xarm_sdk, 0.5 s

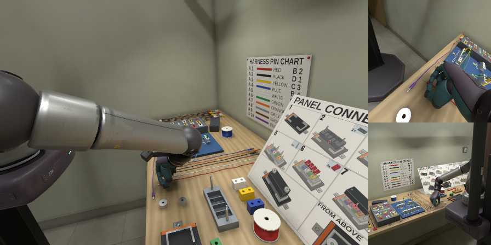R 447 -5 4, -21 -7 -97, -31 95 0, 0, tips 19 40 105, 19 56 106, 6 45 62, -10 43 56, -22 42 51. Base. Camera 481 -495 405, 13 93 -35, 98 -18 -12
arm.set_servo_cartesian([447.2, -4.7, 3.8, 179.9, -13.0, -162.1])
arm.set_gripper_position(0)
arm.move_thumb(18.6, 39.6, 104.6)
arm.move_index(18.8, 56.0, 106.2)
arm.move_middle(6.3, 45.5, 62.5)
arm.move_ring(-10.2, 42.6, 55.8)
arm.move_little(-21.8, 41.7, 51.0)
base.move(0.0, 0.0, 0.0)

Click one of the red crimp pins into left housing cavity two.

arm.set_servo_cartesian([447.1, -4.8, 19.8, 179.8, -13.0, -162.2])
arm.set_gripper_position(1)
arm.move_thumb(17.6, 43.6, 102.6)
arm.move_index(20.0, 51.2, 102.1)
arm.move_middle(6.4, 45.5, 62.8)
arm.move_ring(-10.3, 43.3, 55.3)
arm.move_little(-21.0, 40.9, 51.6)
base.move(0.0, -0.1, 0.0)
